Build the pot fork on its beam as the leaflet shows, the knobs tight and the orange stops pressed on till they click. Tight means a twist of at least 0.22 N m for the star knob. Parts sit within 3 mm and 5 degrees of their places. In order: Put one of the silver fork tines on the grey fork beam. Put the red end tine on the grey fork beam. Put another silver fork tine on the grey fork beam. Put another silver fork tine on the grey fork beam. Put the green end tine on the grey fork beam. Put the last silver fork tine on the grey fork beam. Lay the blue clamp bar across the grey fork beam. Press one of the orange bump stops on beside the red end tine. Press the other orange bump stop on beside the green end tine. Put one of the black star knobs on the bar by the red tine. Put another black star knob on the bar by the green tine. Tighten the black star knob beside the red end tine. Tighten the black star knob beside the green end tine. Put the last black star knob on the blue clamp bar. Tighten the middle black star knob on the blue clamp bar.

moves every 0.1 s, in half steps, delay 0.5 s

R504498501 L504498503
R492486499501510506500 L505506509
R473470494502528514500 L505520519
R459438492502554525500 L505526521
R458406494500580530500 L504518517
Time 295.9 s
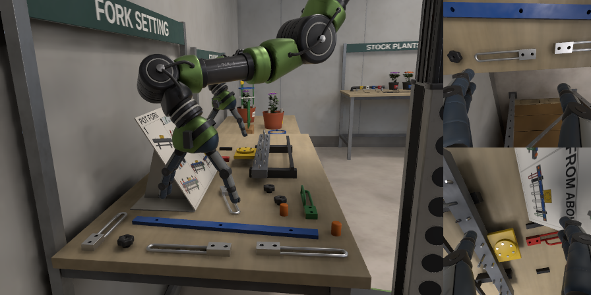C514 R496564551500600500404500530126t500425646i512574647m488574647e562482564 L483564402500600500596500470126t500575645i512426647m488426647e544491441

R490390511496600528500
R539392534489610519500
R590414560485608508500
R626440580484600500500
R644466592485588492500
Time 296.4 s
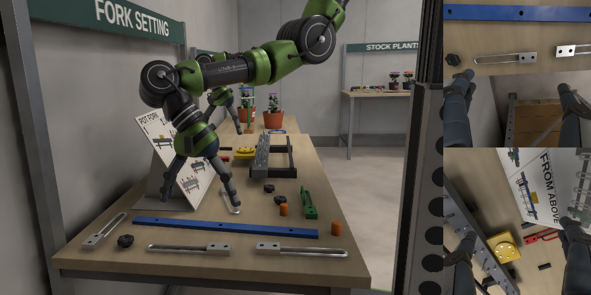C514 R491559550492600502411492546126t500425646i512574647m488574647e564484564 L483568404500600500596500470126t500575645i512426647m488426647e544492442

R649482597488580486500
R646492603488574484500
R642496608491570482500
R634500615494570485500
R627500622496570485500
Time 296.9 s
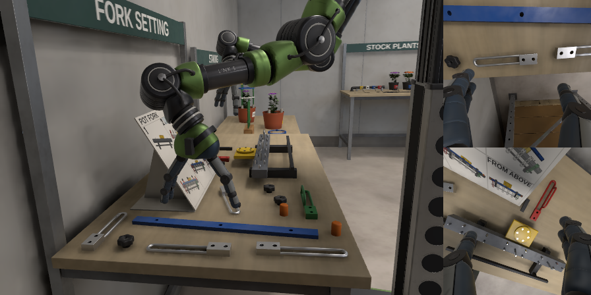C514 R502541559485599505465490593126t500425646i512574647m488574647e586500570 L483568405500600500596500470126t500575645i512426647m488426647e544492443

R614500632500570488500
R600498642502568488500
R584498652505566491500
R571500662507564495500
R558508668510560498500
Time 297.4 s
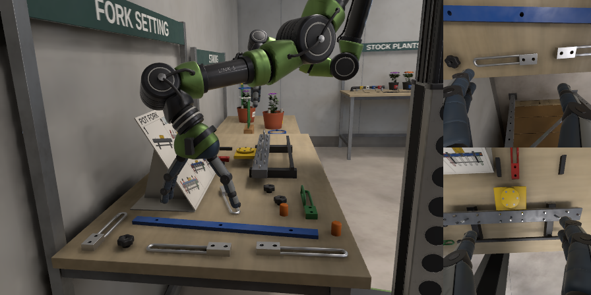C514 R530539580496600502514498599126t500425646i512574647m488574647e612509575 L483568405500600500596500470126t500575645i512426647m488426647e544491442

R549518671512556500500
R545542660510550500500
R540572639509540497500
R533592604505530497500
R523596562501518496500 L504498501
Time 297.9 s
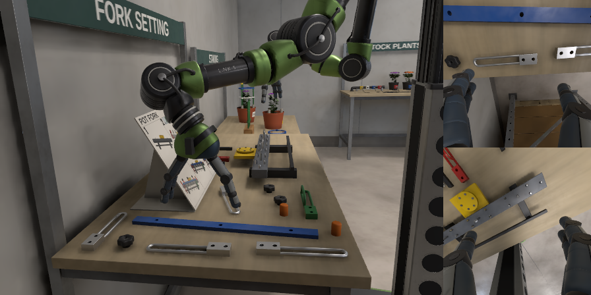C514 R547539609503600503557496582126t500425646i512574647m488574647e622511575 L483568405500600500596500470126t500575645i512426647m488426647e544491442

R516578531
R508548511
hold
hold
hold
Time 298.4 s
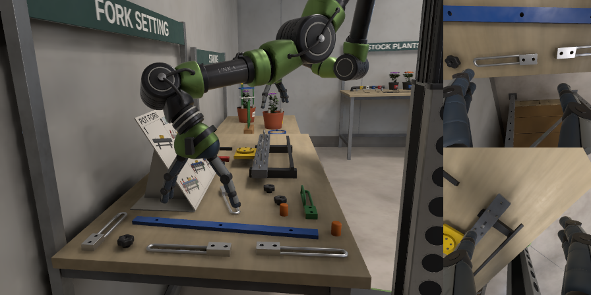C514 R555550637506600506579492561126t500425646i512574647m488574647e621510580 L483568405500600500596500470126t500575645i512426647m488426647e544491442

hold
R502500500
hold
hold
R504500501 L504496501
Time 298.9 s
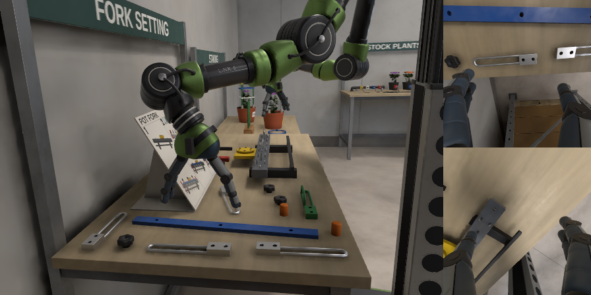C514 R556558639507600505580491559126t500425646i512574647m488574647e621510581 L483568405500600500596500470126t500575645i512426647m488426647e544491442

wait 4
B502500501
R502498500 B510500504
B521500509
B531500513
B540500516
B547500519
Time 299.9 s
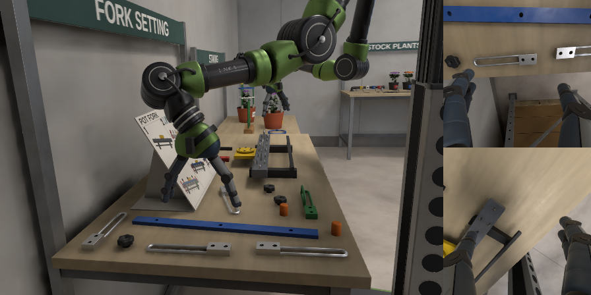C514 R556558639507600505580491559126t500425646i512574647m488574647e621510580 L484568405500600500596500470126t500575645i512426647m488426647e544492443

B552500522
B553500523
B552500522
R507498497500500500500 B549501521
B544501518
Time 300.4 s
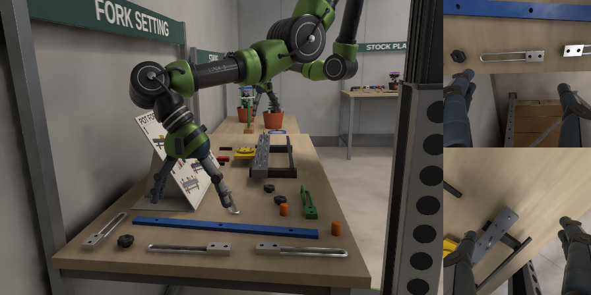C514 R541558640506600506578492562126t500425646i512574647m488574647e607510584 L477568404500600500596500474126t500575645i512426647m488426647e535491443

R506498500 B537500515
B527499511
B517500508
hold
hold
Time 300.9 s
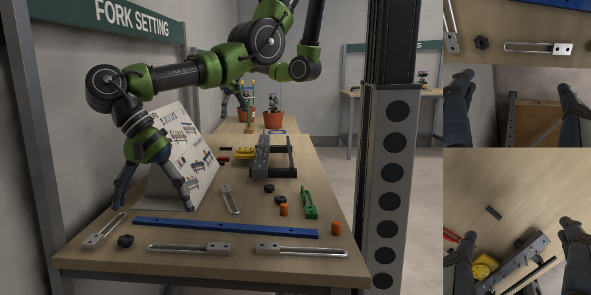C514 R504558640506600506573491568126t500425646i512574647m488574647e576510589 L459568399500600500598500481126t500575645i512426647m488426647e515492443

hold
hold
hold
hold
hold
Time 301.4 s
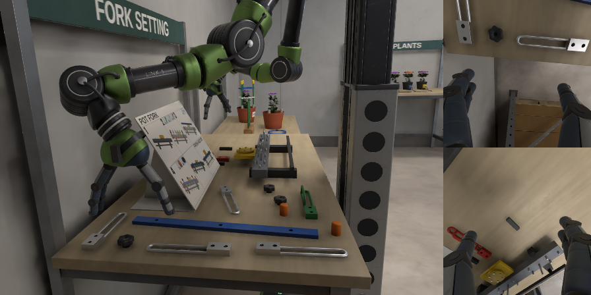C514 R487558639506600506570491571126t500425646i512574647m488574647e561510590 L451568396501600500599499485126t500575645i512426647m488426647e506492442

hold
hold
hold
E488502
E462506
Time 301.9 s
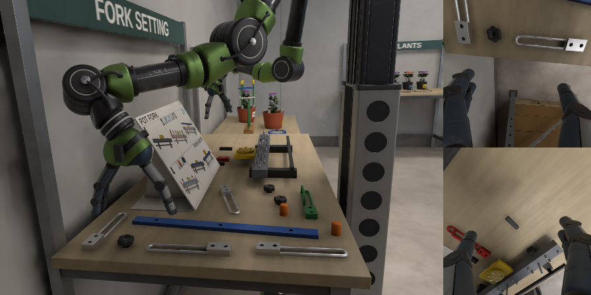C514 R488558638506600506570491571126t500425646i512574647m488574647e561510590 L452568396500600500599500485126t500575645i512426647m488426647e506492442

E430511
L499498502 E410514
E410514
E434510
hold
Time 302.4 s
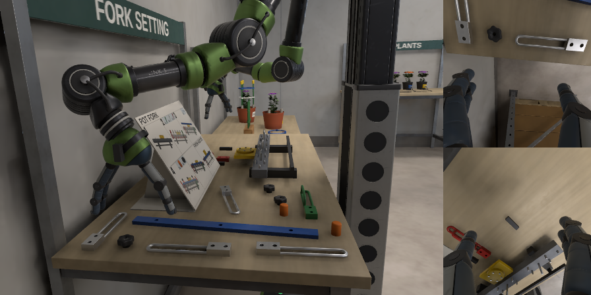C514 R488558638506600506570491571126t500425646i512574647m488574647e561510590 L452568396500600500599500485126t500575645i512426647m488426647e506492442

hold
hold
hold
hold
hold
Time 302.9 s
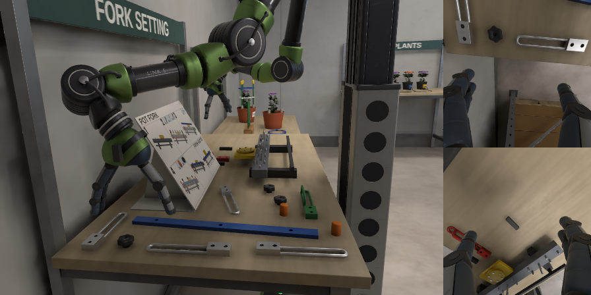C514 R488558639506600506570491571126t500425646i512574647m488574647e561510590 L451568396500600500599500485126t500575645i512426647m488426647e506492442

L525506506502518500500t500498500i500502500m500502500
L549516513504540501500t500490500i500510500m500510500
L574528521508568501500t500488500i500512500m500512500
L587530525510590498500t500489500i500511500m500511500
L591532526510608497500t500489500i500511500m500511500
L589532527510616497500t500489500i500511500m500511500
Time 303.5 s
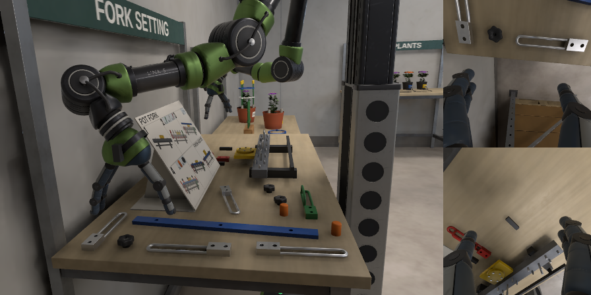C514 R488558639506600506570491571126t500425646i512574647m488574647e561510590 L451568396500600500599500485126t500575645i512426647m488426647e506492442

L587532527509620495500t500489500i500511500m500511500
L587532527509620493500t500489500i500511500m500511500
L591536526507618491500t500489500i500511500m500511500
L593538526504610489500t500489500i500511500m500511500
L583542524503588491500t500489500i500512500m500512500
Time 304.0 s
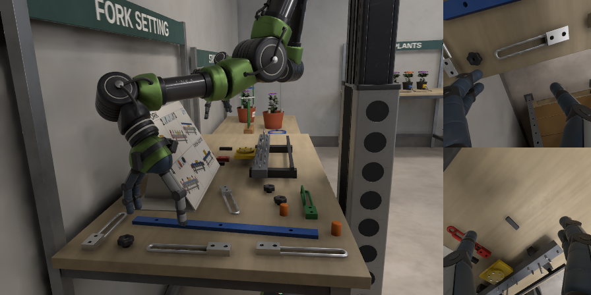C514 R488558639506600506570491571126t500425646i512574647m488574647e561510590 L464573400501600505582502443104t500561646i512440647m488440647e521502451

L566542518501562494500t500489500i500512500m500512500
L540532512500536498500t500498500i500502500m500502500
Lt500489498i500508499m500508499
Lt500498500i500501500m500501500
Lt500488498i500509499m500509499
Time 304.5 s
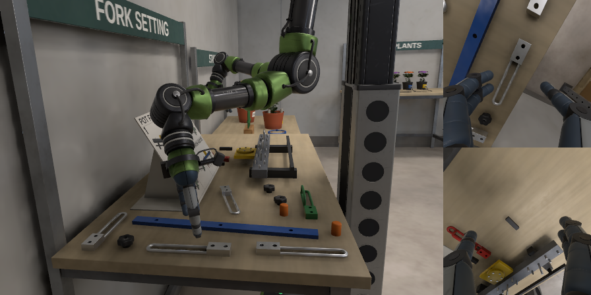C514 R488558639506600506570491571126t500425646i512574647m488574647e561510590 L481580405512599507515505401071t500545646i512456647m488456647e544510465

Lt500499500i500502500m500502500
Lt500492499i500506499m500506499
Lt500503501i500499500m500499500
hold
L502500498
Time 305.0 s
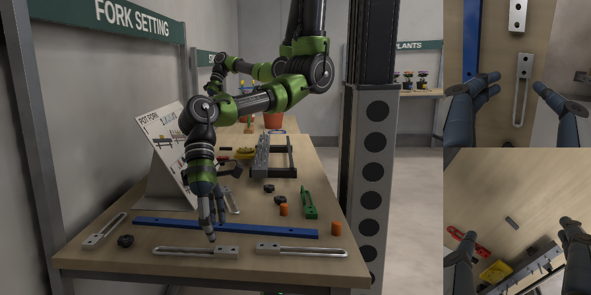C514 R488558639506600506570491571126t500425646i512574647m488574647e561510590 L490586408516599503486505401048t500532645i512467646m488467646e553511471

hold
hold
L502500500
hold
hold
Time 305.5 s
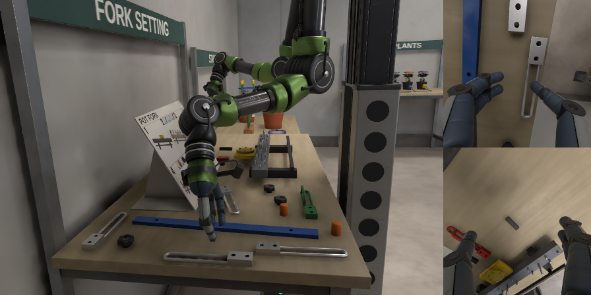C514 R488558639506600506570491571126t500425646i512574647m488574647e561510590 L490586408516599503486505401043t500530645i512470646m488470646e553511471

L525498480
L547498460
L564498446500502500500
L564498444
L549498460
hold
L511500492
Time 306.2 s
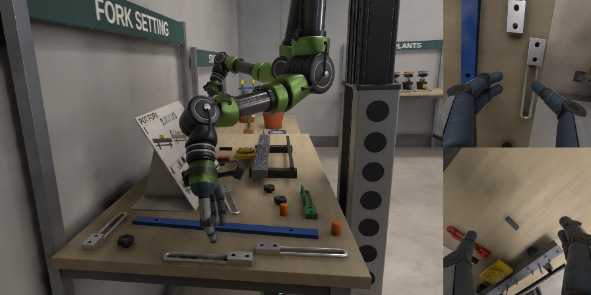C514 R488558639506600506570491571126t500425646i512574647m488574647e561510590 L491586406516599503486505401044t500531646i512470646m488470646e553511471

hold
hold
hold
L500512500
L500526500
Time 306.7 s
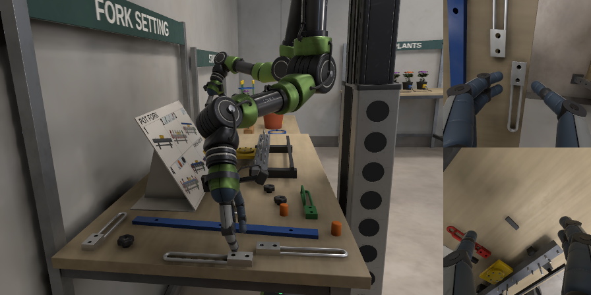C514 R488558639506600506570491571126t500425646i512574647m488574647e561510590 L501586398516599503486506401044t500531646i512470646m488470646e555511472

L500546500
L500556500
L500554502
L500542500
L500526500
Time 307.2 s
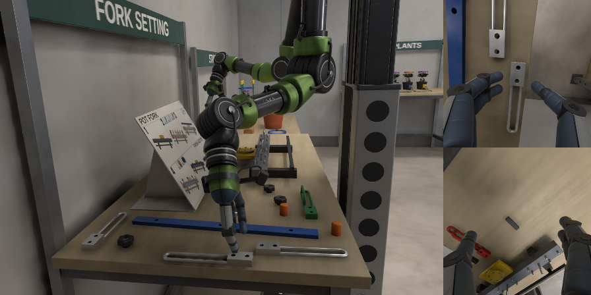C514 R488558639506600506570491571126t500425646i512574647m488574647e561510590 L501587398516599503485505401044t500531646i512470646m488470646e555511472

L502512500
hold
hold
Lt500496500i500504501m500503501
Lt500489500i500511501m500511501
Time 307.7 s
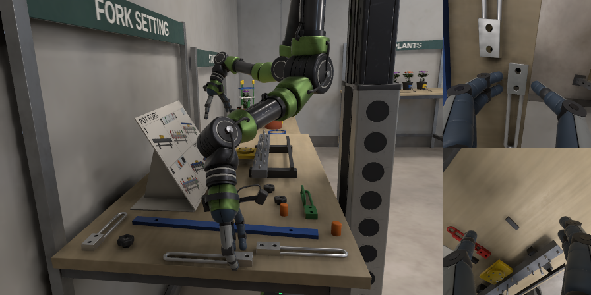C514 R488558639506600506570491571126t500425646i512574647m488574647e561510590 L500596398516599503485505401044t500531646i512470646m488470646e553511470

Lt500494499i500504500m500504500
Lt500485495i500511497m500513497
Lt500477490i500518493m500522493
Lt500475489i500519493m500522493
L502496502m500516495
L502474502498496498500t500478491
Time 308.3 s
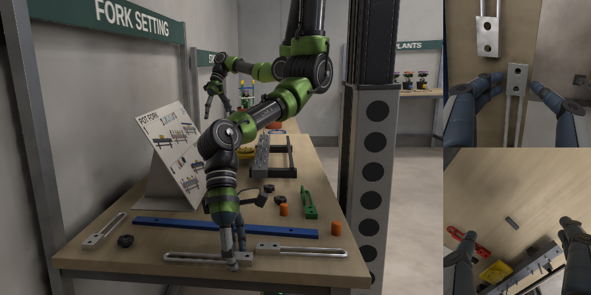C514 R488558639506600506570491571126t500425646i512574647m488574647e561510590 L500597398516599503485505401039t500528646i512473647m488470647e552511469

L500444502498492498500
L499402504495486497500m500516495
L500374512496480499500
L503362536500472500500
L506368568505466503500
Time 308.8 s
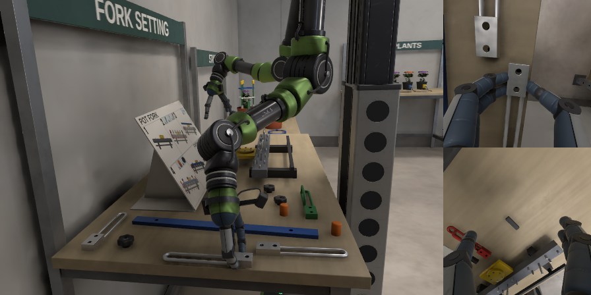C514 R488558638506600506570491571126t500425646i512574647m488574647e561510590 L500597398516599503485505401024t500521644i512480645m488479645e552511469

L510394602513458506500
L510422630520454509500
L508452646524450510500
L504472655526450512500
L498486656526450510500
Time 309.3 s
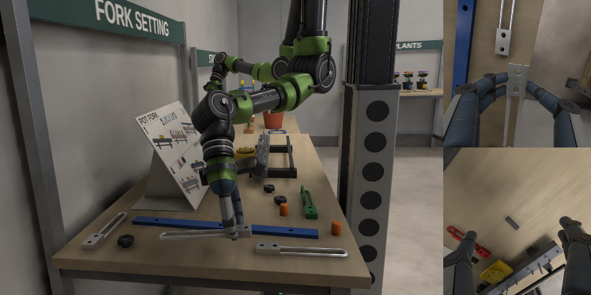C514 R488558639506600506570491571126t500425646i512574647m488574647e561510590 L500580400517599502496503400024t500520644i512479645m488479645e556511472

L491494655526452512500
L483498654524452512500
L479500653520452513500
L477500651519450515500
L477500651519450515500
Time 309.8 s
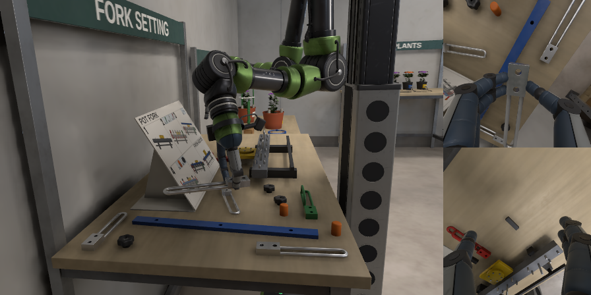C514 R488558639506600506570491571126t500425646i512574647m488574647e561510590 L501564424507598517526514404024t500520644i512479645m488479645e565510478

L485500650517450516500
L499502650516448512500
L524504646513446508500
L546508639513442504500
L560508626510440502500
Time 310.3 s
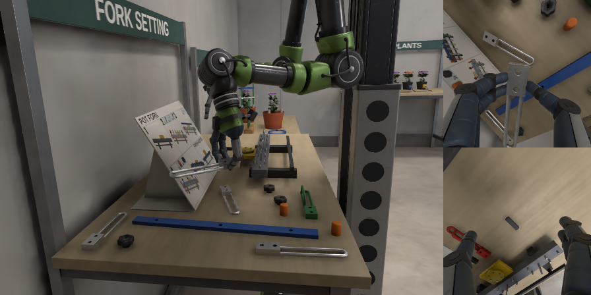C514 R488558639506600506570491571126t500425646i512574647m488574647e561510590 L497563456490595530553530421024t500520644i512479645m488479645e575508478

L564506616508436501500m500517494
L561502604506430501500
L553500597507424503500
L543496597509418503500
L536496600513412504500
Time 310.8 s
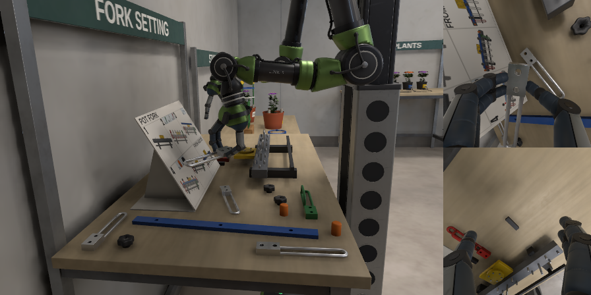C514 R488558639506600506570491571126t500425646i512574647m488574647e561510590 L496564485471591530574541447024t500520644i512479645m488479645e585506469

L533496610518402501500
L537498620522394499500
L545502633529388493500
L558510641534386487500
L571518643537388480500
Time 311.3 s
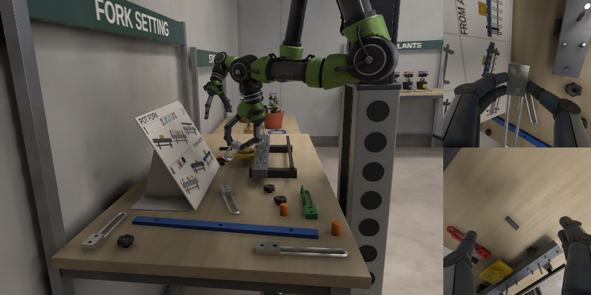C514 R488558639506600506570491571126t500425646i512574647m488574647e561510590 L506564506457589515589545489024t500520644i512479645m488479645e585503451

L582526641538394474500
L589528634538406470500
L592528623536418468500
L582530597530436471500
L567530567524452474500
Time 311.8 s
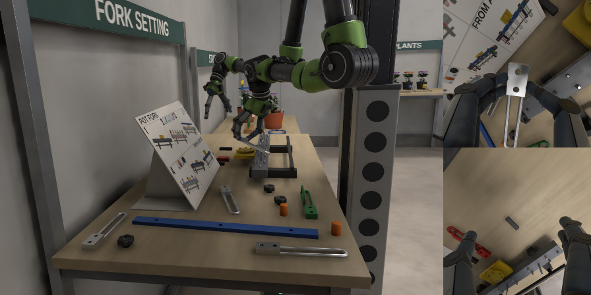C514 R488558639506600506570491571126t500425646i512574647m488574647e561510590 L513564530454588494572541556024t500520644i512479645m488479645e568507448

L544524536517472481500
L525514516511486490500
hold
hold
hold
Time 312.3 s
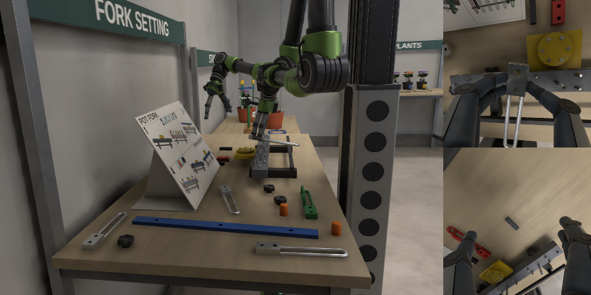C514 R488558639506600506570491571126t500425646i512574647m488574647e561510590 L529570555476597492526514595024t500520644i512479645m488479645e558510458

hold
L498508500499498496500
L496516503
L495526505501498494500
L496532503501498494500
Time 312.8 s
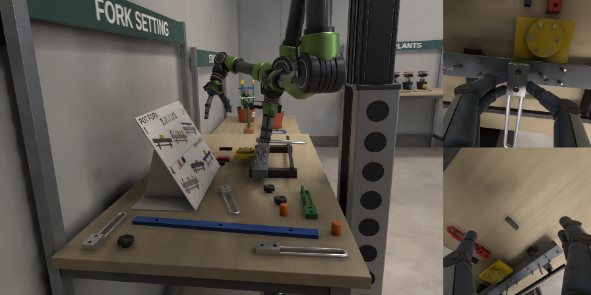C514 R488558639506600506570491571126t500425646i512574647m488574647e561510590 L535573560484599497515505599024t500520644i512479645m488479645e557510460

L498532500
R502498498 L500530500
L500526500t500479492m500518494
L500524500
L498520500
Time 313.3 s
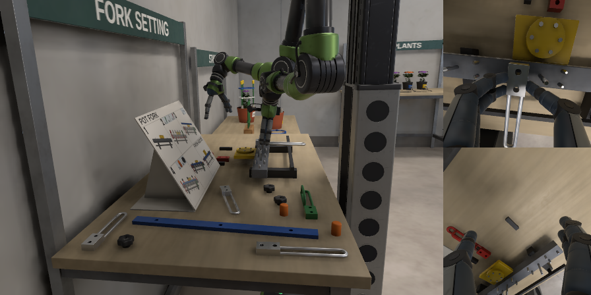C514 R488558639506600506570491571126t500425646i512574647m488574647e561510590 L534576561486599497514505599024t500520644i512479645m488479645e557510461

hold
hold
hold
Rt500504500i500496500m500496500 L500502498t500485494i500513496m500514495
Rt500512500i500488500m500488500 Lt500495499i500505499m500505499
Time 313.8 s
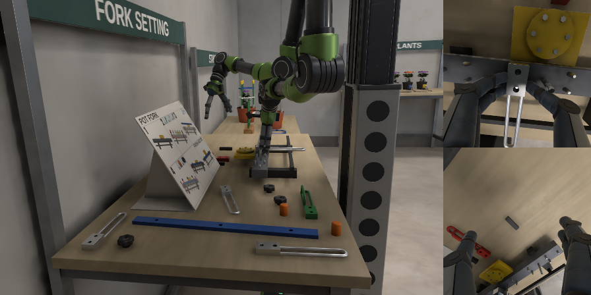C514 R488558639506600506570491571126t500425646i512574647m488574647e561510590 L534582561488599497514504599024t500520644i512479645m488479646e557510462

Lt500501500i500499500m500499500
Rt500511499i500489499m500489499 Lt500502500i500498500m500498500
Rt500511499i500490499m500490499 Lt500503500i500497500m500497500
Rt500511500i500489500m500489500 Lt500504500i500496500m500496500
Rt500512500i500488500m500488500 Lt500509501i500494500m500493501
Rt500513500i500487500m500487500 Lt500511502m500492501
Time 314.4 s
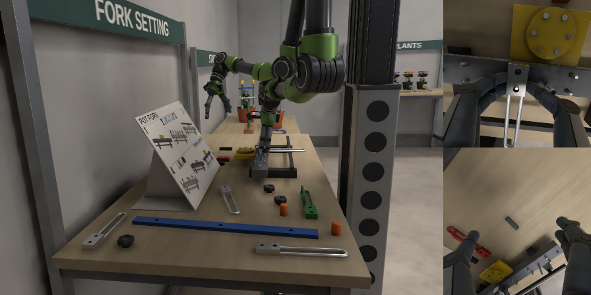C514 R488558639506600506570491571116t500432646i512566647m488566647e561510590 L534582561488599497514504599025t500520644i512478646m488478646e557510462

Rt500512500i500488500m500488500 Lt500513502m500491501
Rt500512500i500488500m500488500 Lt500513502m500492501
Rt500512500i500488500m500488500 Lt500513503i500499501m500494501
Rt500503500i500498500m500498500 Lt500513503
Rt500511498i500492499m500492499 Lt500513503
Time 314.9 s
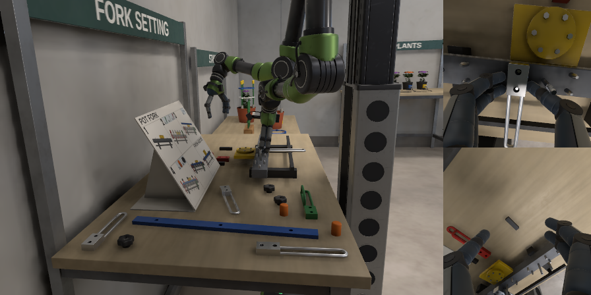C514 R488558639506600506570491571083t500449645i512550647m488550647e561510590 L534582561488599497514504599033t500523643i512473646m488474646e557510462

Rt500504500i500495500m500495500 Lt500513502m500503500
Rt500510498i500492499m500492499 Lm500504500
Rt500500501i500498501m500498501
R499502496t500507499i500495499m500495499 L496500503t500512502
R502512471500494498500t500497501i500501500m500501500 L494476499t500511501
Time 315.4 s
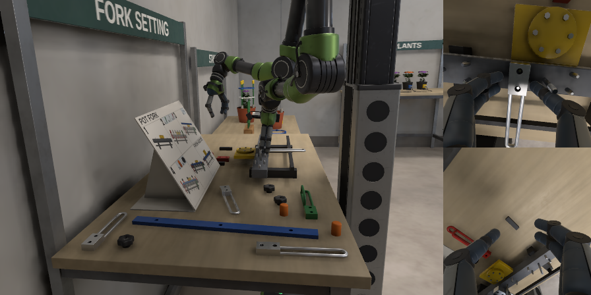C514 R488558638506600506570491571055t500464645i512536647m488536647e561510590 L534582560488599498514504599044t500529645i512470647m488466647e557510462

R504528437497484496500i500501500m500501500 L486450490
R508546392495468493500 L457434460498498500500t500507500
R510562357495454491500 L423432423t500503500
R511572332492440487500 L396450389t500501500
R511576322494434485500 L387470368t500493500
